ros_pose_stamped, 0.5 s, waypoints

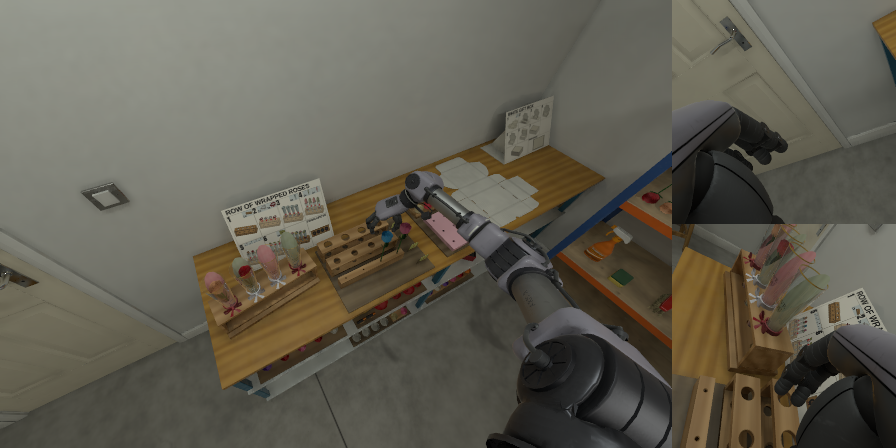R 449 -571 298, 1 2 -100, 72 70 2, 61, tips 15 9 124, 24 84 125, 5 85 126, -11 40 66, -27 38 59. L 476 359 333, 0 0 -100, -100 0 0, 96, tips 15 12 123, 26 -105 124, 5 -106 125, -16 -106 122, -40 -102 103. Base. Head -48 52. Camera 210 -56 1024, 41 -46 -79, -74 -67 0
right_pose: {position: {x: 0.4491, y: -0.5709, z: 0.2975}, orientation: {x: 0.390, y: 0.921, z: 0.011, w: 0.002}}
right_gripper: {position: 0.0605}
right_thumb: {thumb_x: 0.0153, thumb_y: 0.0089, thumb_z: 0.1243}
right_index: {index_x: 0.0239, index_y: 0.0842, index_z: 0.1254}
right_middle: {middle_x: 0.0050, middle_y: 0.0846, middle_z: 0.1257}
right_ring: {ring_x: -0.0113, ring_y: 0.0399, ring_z: 0.0657}
right_little: {little_x: -0.0271, little_y: 0.0378, little_z: 0.0594}
left_pose: {position: {x: 0.4760, y: 0.3585, z: 0.3331}, orientation: {x: 0.707, y: -0.707, z: 0.000, w: 0.000}}
left_gripper: {position: 0.0960}
left_thumb: {thumb_x: 0.0150, thumb_y: 0.0120, thumb_z: 0.1231}
left_index: {index_x: 0.0259, index_y: -0.1054, index_z: 0.1244}
left_middle: {middle_x: 0.0050, middle_y: -0.1062, middle_z: 0.1253}
left_ring: {ring_x: -0.0161, ring_y: -0.1063, ring_z: 0.1217}
left_little: {little_x: -0.0397, little_y: -0.1020, little_z: 0.1032}
base: {forward: 0.0000, left: 0.0000, turn_left: 0.000}
head: {pan: -0.839, tilt: 0.908}

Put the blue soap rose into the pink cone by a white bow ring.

right_pose: {position: {x: 0.4492, y: -0.5708, z: 0.2976}, orientation: {x: 0.390, y: 0.921, z: 0.011, w: 0.002}}
right_gripper: {position: 0.0606}
right_thumb: {thumb_x: 0.0154, thumb_y: 0.0087, thumb_z: 0.1243}
right_index: {index_x: 0.0238, index_y: 0.0835, index_z: 0.1254}
right_middle: {middle_x: 0.0050, middle_y: 0.0848, middle_z: 0.1257}
right_ring: {ring_x: -0.0113, ring_y: 0.0399, ring_z: 0.0658}
right_little: {little_x: -0.0271, little_y: 0.0378, little_z: 0.0587}
left_pose: {position: {x: 0.4760, y: 0.3587, z: 0.3332}, orientation: {x: 0.707, y: -0.707, z: 0.000, w: 0.000}}
base: {forward: -0.0084, left: -0.0275, turn_left: 0.000}
head: {pan: -0.838, tilt: 0.908}
